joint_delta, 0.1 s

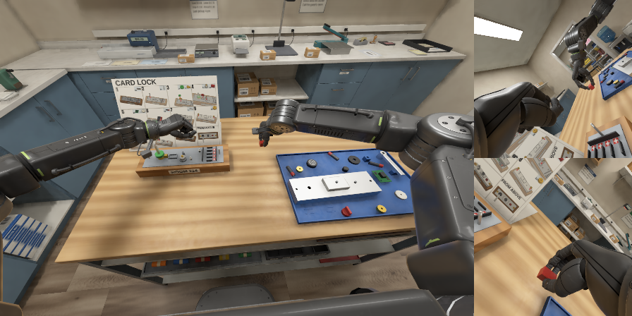R joints 91 43 -99 102 56 -63 66, 587 -148 119, -1 0 -100, 100 6 -1, 11, tips 12 28 104, 20 51 106, 5 52 106, -8 35 48, -18 35 43. L joints 82 51 -97 86 -1 31 77, 597 107 170, 29 -62 -73, -24 69 -68, 0, tips 29 -54 85, 17 -35 54, 4 -34 54, -8 -32 49, -19 -32 46. Torso joints 778. Base. Head -5 48. Camera 134 -6 546, 66 -6 -75, -9 -100 0

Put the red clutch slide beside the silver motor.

R498452507477492465547489t501513496i499493498m500494497r500499501l500500500 L500500500501500500500500t500499500i500500500m500500500r500500501l500501500 B500500500
